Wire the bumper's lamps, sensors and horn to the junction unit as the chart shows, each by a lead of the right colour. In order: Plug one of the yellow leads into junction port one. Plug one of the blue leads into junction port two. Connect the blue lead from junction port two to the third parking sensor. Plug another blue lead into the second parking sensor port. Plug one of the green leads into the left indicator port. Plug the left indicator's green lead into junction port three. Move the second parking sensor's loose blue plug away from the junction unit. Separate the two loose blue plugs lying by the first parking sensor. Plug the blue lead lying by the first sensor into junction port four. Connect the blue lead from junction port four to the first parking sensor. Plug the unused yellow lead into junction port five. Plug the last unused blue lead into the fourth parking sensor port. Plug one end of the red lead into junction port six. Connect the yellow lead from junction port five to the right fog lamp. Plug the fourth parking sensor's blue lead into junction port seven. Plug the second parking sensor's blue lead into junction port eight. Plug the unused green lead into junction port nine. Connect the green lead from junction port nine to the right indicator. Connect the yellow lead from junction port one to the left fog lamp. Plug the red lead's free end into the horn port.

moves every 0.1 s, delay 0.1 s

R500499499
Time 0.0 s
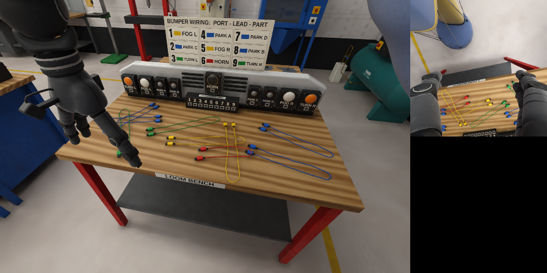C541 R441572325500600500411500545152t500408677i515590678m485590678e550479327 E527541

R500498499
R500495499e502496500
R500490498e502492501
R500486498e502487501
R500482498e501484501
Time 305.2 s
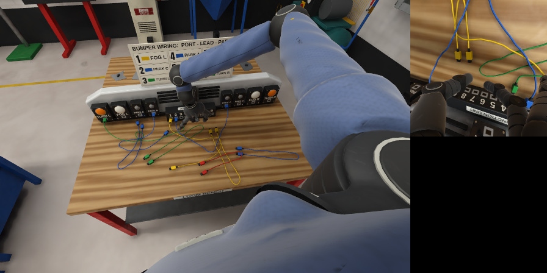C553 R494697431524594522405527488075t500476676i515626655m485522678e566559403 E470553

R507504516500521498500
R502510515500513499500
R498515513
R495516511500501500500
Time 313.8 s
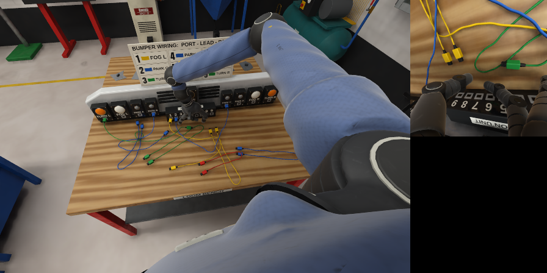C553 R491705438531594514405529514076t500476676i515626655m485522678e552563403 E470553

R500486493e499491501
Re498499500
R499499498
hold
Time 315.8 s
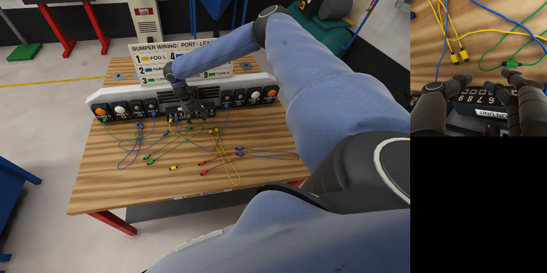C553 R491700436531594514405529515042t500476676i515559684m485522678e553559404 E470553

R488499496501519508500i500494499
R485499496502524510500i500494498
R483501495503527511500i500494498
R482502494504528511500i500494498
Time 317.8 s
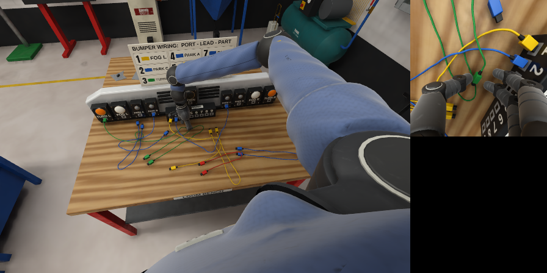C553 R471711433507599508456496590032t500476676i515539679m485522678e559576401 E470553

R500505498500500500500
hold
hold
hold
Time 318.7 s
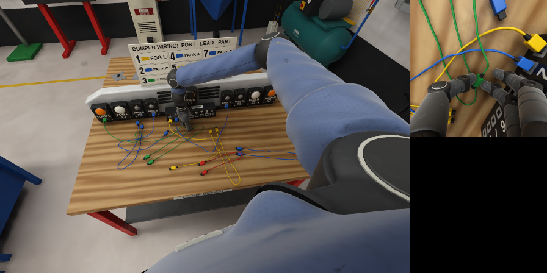C553 R471714433507599508456496590021t500484677i515539679m485515679e558577401 E470553

Rt500506500m500491499
Rt500507499m500489498
Rt500508497m500488496
Rt500509495m500488495
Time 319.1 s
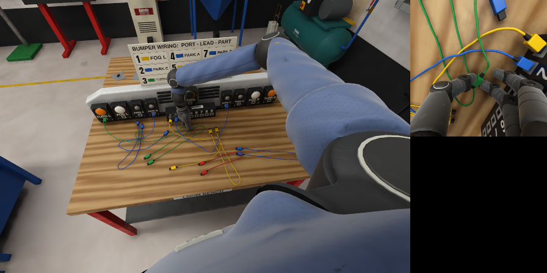C553 R471714433507599508456496590019t500485678i515539679m485514680e558577401 E470553

Rt500510493m500490495
hold
hold
hold
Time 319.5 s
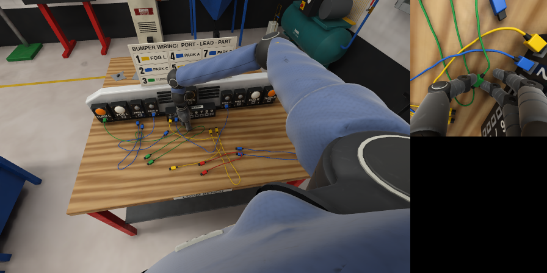C553 R471714433507599508456496590018t500486676i515539679m485514679e558577401 E470553

R500493498
R500488498
R500486499
R500488498
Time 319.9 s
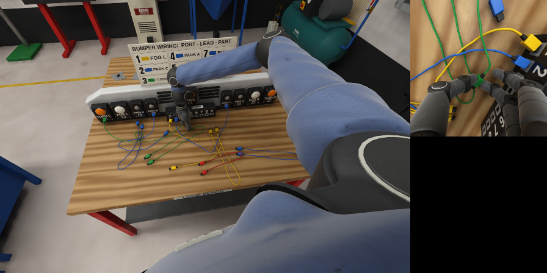C553 R472712433507599508456495590018t500486675i515539679m485514679e559576401 E470553

R499492499
R499496499
hold
hold
R499489493500498499500
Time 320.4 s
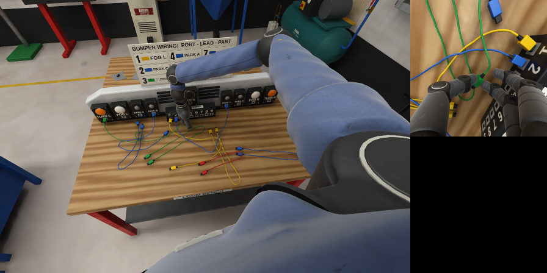C553 R471709433507599508456496590018t500486675i515539679m485514679e560575401 E470553

R498481487500496498500
R498479481501494497500e497489502
R499484476502492496500e495490502
R499490470502490496500e497495501
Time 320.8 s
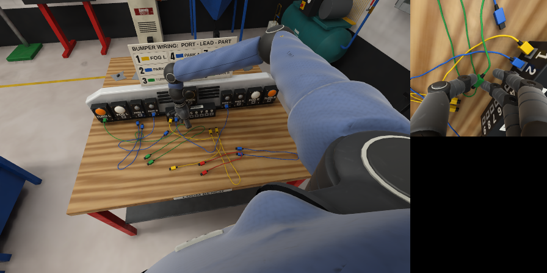C553 R471704428509599509451496587018t500486675i515539679m485514679e560571402 E470553

R500496467501489497500e497498501
R501498467501489498500
R501499467502489498500
R502500468502488498500
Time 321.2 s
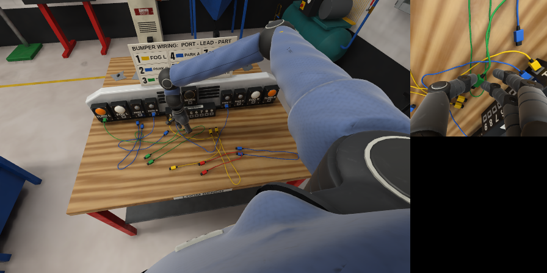C553 R471701416511598514438496578018t500486675i515539679m485514679e560568403 E470553

R501502469502487498500
R502503475502489499500
R502504481502491500500
R503504485501491500500
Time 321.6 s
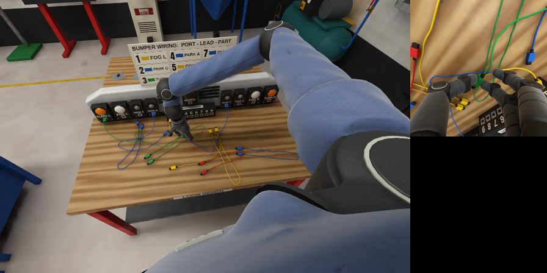C553 R472702404510598519425495566018t500486675i515539679m485514679e559570402 E470553

R503505487501491500500e504501499
R503505488502491500500
R503505489502491501500
R504507488502491501500
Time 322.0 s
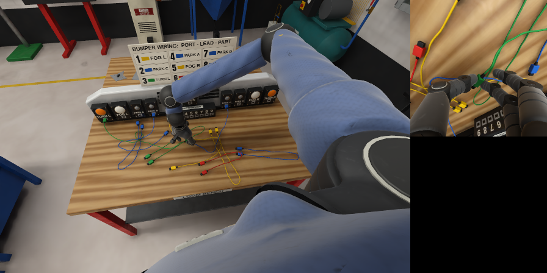C553 R473705399507597523417493555018t500486675i515539679m485514679e561571402 E470553

R504506489502491501500
R504506489502490501500
R504506489502490501500
R504506489502491501500
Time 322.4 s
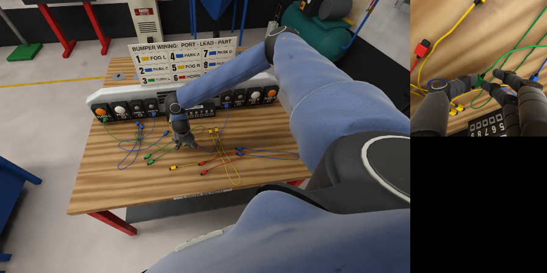C553 R475709395502597526410490543018t500487675i515539679m485514679e564573401 E470553

R503505490501492502500
R502502493
hold
hold
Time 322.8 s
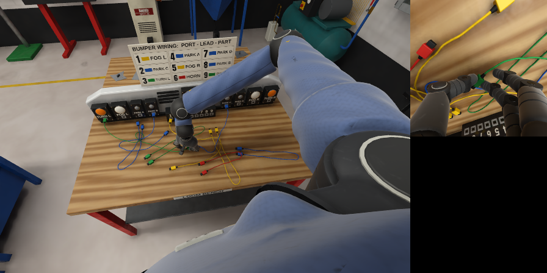C553 R476711391498596527406488533018t500487675i515539679m485514679e568575401 E470553

hold
hold
R500499499501500500500
hold
hold
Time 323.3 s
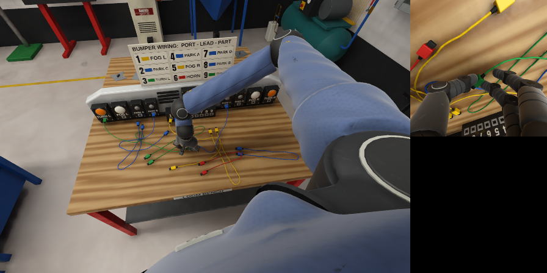C553 R476711391497596528406488533017t500487675i515539679m485514679e569575400 E470553

hold
hold
hold
hold
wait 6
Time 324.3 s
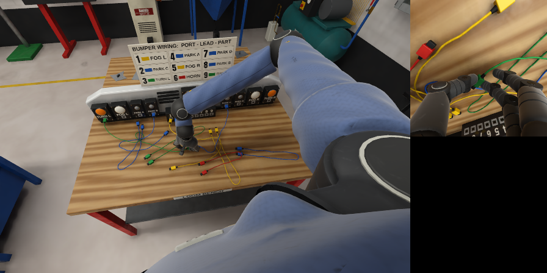C553 R476711391497596528406488533017t500487675i515539679m485514679e569575400 E470553

hold
hold
hold
hold
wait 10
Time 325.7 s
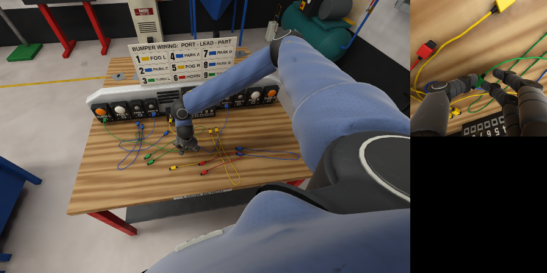C553 R476711391497596528406488533017t500487675i515539679m485514679e569575400 E470553

hold
hold
hold
hold
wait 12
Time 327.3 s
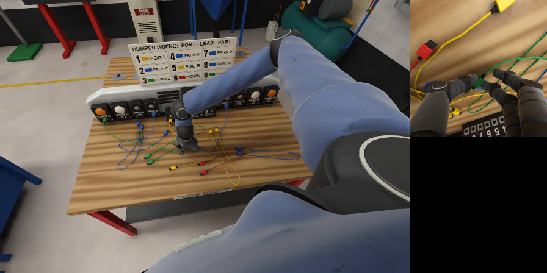C553 R476711391497596528406488533017t500487675i515539679m485514679e569575400 E470553

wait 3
Rt500498503i500491500m500497499
Rt500497504i500489499m500496498
Rt500499504m500494497
Rt500501503m500493496
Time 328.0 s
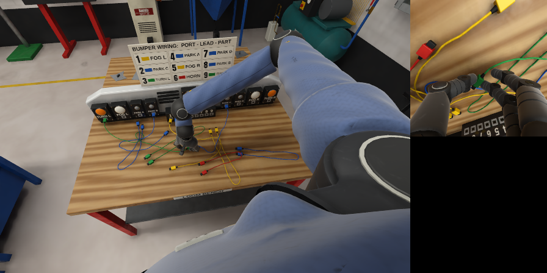C553 R476711391497596528406488533017t500484677i515533678m485514679e569575400 E470553

Rt500504500m500493496
Rt500507496i500499500m500493497
Rt500507495m500494499
hold
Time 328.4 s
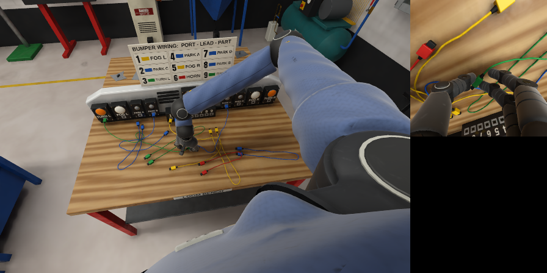C553 R476711391497596528406488533014t500484680i515529678m485512677e569575400 E470553

Rt500502497m500500501
Rt500503497
Rt500505496
Rt500506496m500496499
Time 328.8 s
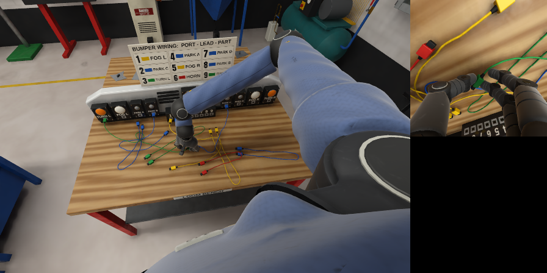C553 R476711391497596528406488533015t500484677i515529678m485514679e569575400 E470553

Rt500507498m500494498
Rt500506500m500491497
R499498499499500499500
R498498499495503496500
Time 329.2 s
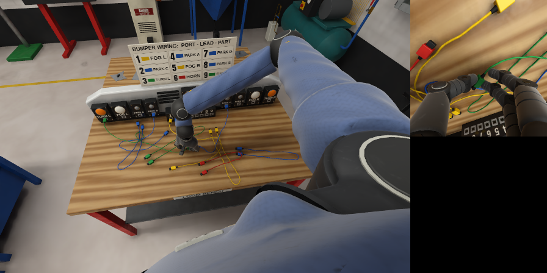C553 R476711391497596528406488533013t500486676i515529678m485515679e569575400 E470553

R497497499490506493500e481495504
R495496500486509491500
R495495501483511490500
R496496500482511491500
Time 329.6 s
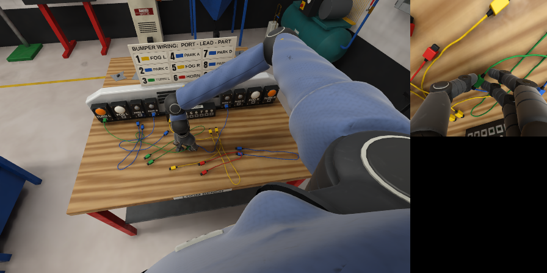C553 R476711392507599515409500541013t500486677i515529678m485515679e561573402 E470553

R497496500481511492500e474492503
R496496500481511493500e469484504
R495495502481511493500e467484503
R496496501481511494500e475496500
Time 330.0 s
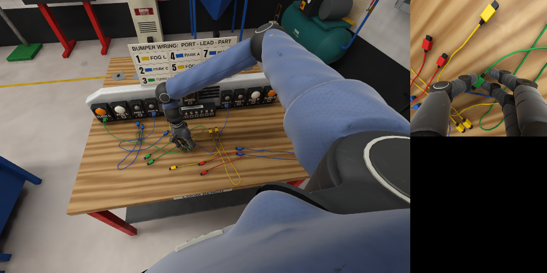C553 R475710391519597487418523552013t500486677i515529678m485515679e551570403 E470553

R496496501480511496500e475500500
R498497501480511497500e476502499
R498497501480510498500
R498497500480511499500e475509497
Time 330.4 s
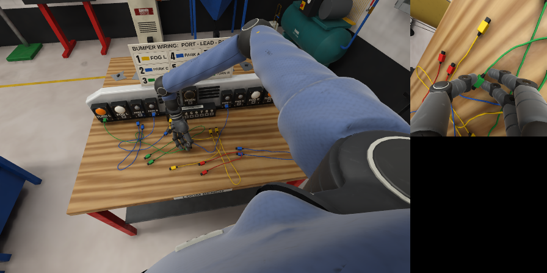C553 R473708391521588456429544554013t500487677i515529678m485515679e541568403 E470553

R498498500480511499500e470509495
R497497501481510501500e468509495
R498499500480510502500e464515492
R499498500480511503500e461516492
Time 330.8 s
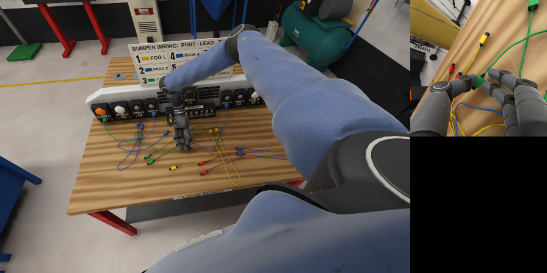C553 R472707391513571430437560549013t500487677i515529678m485515679e532571401 E470553

R499499499481511503500
R499499499482510504500e463518487
R498499497484509505500e476515490
R500498496493506503500
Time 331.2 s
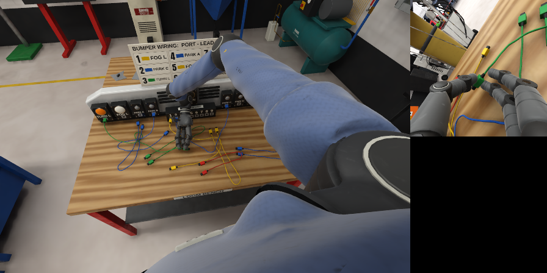C553 R471707391497549413441570541012t500487677i515529678m485515679e519578398 E470553

R500498498500500500500
R500499498499500500500
hold
hold
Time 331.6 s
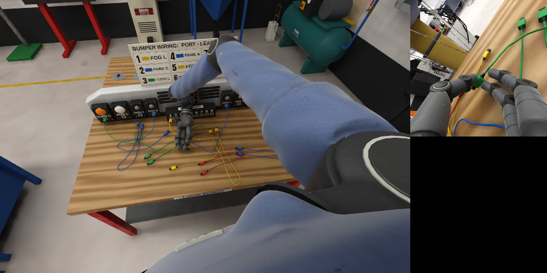C553 R471706391496545411441571539012t500487677i515529678m485515679e517578398 E470553

hold
R500500495505501501500
R500501494509502502500
R503500494511503503500
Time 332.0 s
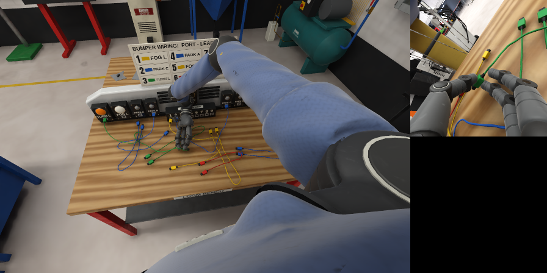C553 R471707391495548412441569541012t500487677i515529678m485515679e522578399 E470553

R502500494512504503500
R501500494512504503500
R499500495511504504500
R498503496508503503500
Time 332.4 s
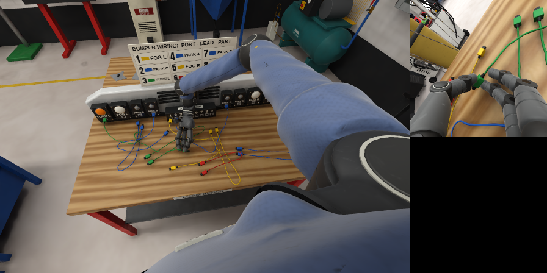C553 R471708389490561421440559554012t500487677i515529678m485515679e547578401 E470553

R499506498504502502500
R499508498502501501500
R500507499
R500504499
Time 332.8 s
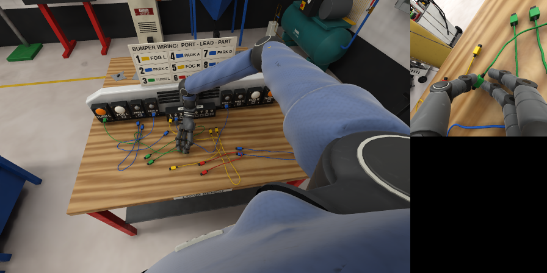C553 R470711388486566426440553560012t500487677i515529678m485515679e555580401 E470553

hold
hold
Rt500499499m500496498
R500499498t500498499m500494497
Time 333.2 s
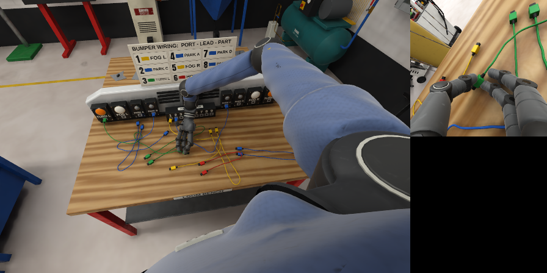C553 R471713388485566427440553560012t500487677i515529678m485515679e555581400 E470553

Rm500493496
R501499498t500501498m500492496
Rt500505498
R500499498t500508498m500494498
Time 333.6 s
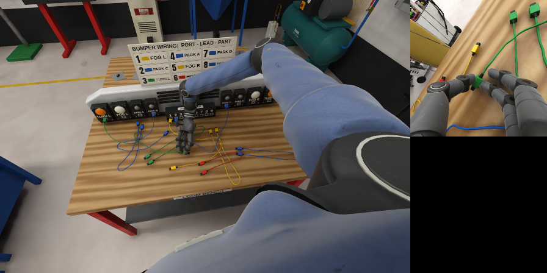C553 R471713388485566427440553560015t500482677i515529678m485512677e555581400 E470553

hold
hold
Rt500503500m500500501
R500499498499500500500t500504500m500500502
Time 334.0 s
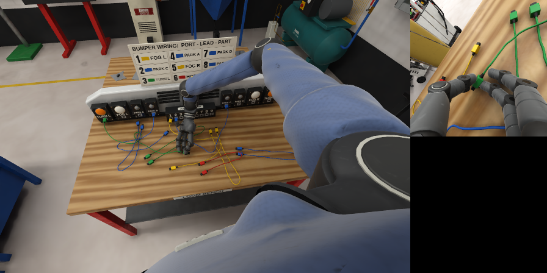C553 R471713388485566427440553560013t500485677i515529678m485513678e555581400 E470553

R499499498497500500500t500506500
R499500497496500500500t500507499m500498501
R498500496495500500500t500507497m500496499
R499501496495500500500t500507496m500495498
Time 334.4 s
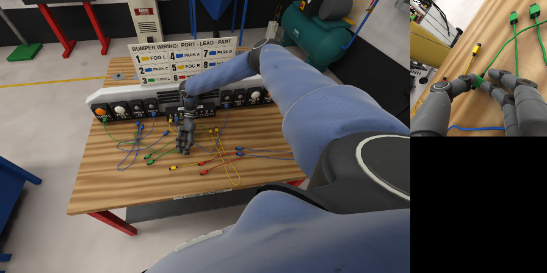C553 R470713388485564425440555558013t500486678i515529678m485514679e553582400 E470553

R500501496495500500500t500507494m500494496
R500501496495500500500t500506494
R500502495495500500500t500506494m500493496
R500502495496500500500t500506496m500493496
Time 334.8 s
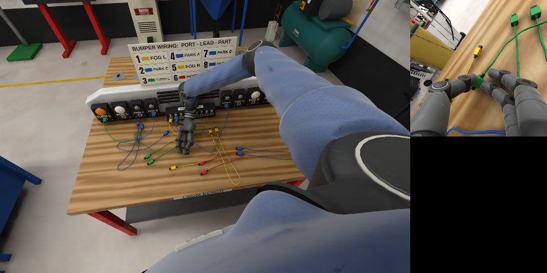C553 R470713388485559421440558555013t500486676i515529678m485513678e549584400 E470553

Rt500508498m500493497
Rt500509500m500493498
hold
hold
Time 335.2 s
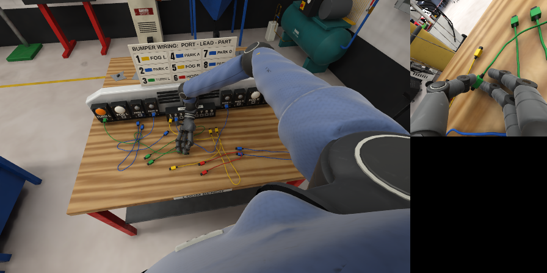C553 R470713388484557419440559554013t500485676i515529678m485512677e547584400 E470553

hold
Rt500490499m500504500
Rt500492497m500505499
Rt500492497m500507499
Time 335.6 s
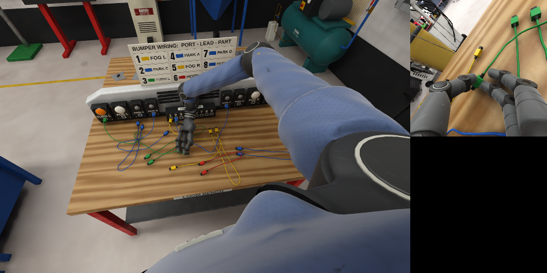C553 R470713388484557419440559554014t500484677i515529678m485512678e547584400 E470553

Rt500491497m500511501
Rt500495501m500514504
R500501496t500499502
Rm500511504
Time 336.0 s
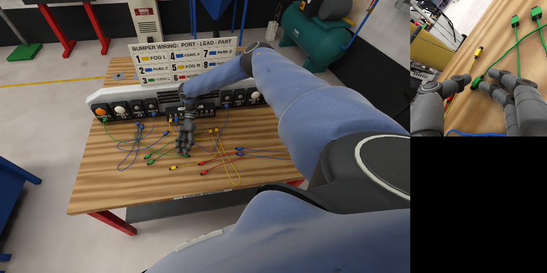C553 R470713388484557419440559553025t500473674i515529678m485512675e547584400 E470553

Rm500510504
Rt500502501m500508504
Rt500501501m500507504
hold
Rm500509504
